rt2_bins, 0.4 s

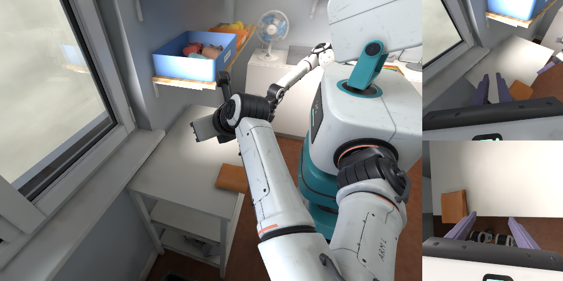R 339 -223 849, 24 39 -89, -16 -89 -44, 90. L 445 144 1167, 55 -49 -67, -66 -75 0, 20. Base. Camera 254 578 1545, 27 -70 -66, -94 -34 -2

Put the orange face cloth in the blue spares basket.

0 112 169 108 155 137 125 76 128 128 128 128 128 128 215 128 128 128
